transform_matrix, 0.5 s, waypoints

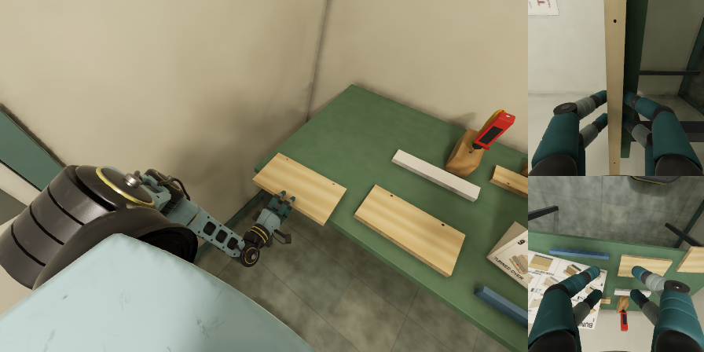R 407 -261 317, 34 5 -94, -15 99 0, 41, tips 19 -28 131, 19 28 131, -19 28 131, -19 -28 131. L 467 266 7, 100 8 0, 0 0 -100, 10, tips 19 12 130, 19 -15 130, -19 -15 131, -19 12 131. Base. Head 42 52. Camera 109 49 670, 46 41 -79, 66 -75 0
right matrix: -0.930 -0.149 0.336 0.407 -0.140 0.989 0.051 -0.261 -0.340 0.001 -0.941 0.317; gripper: 0.041; thumb: 0.019 -0.028 0.131; index: 0.019 0.028 0.131; middle: -0.019 0.028 0.131; ring: -0.019 -0.028 0.131
left matrix: 0.083 0.003 0.997 0.467 -0.997 0.002 0.083 0.266 -0.002 -1.000 0.003 0.007; gripper: 0.010; thumb: 0.019 0.012 0.130; index: 0.019 -0.015 0.130; middle: -0.019 -0.015 0.131; ring: -0.019 0.012 0.131
base: 0.000 0.000 0.000
head: 0.725 0.913

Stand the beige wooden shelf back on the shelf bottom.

right matrix: -0.930 -0.149 0.336 0.407 -0.140 0.989 0.051 -0.261 -0.340 0.000 -0.941 0.317
left matrix: 0.082 -0.221 0.972 0.474 -0.997 -0.017 0.081 0.268 -0.002 -0.975 -0.221 0.041; gripper: 0.000; thumb: 0.019 -0.020 0.106; index: 0.019 0.032 0.089; middle: -0.019 0.033 0.087; ring: -0.019 -0.035 0.087
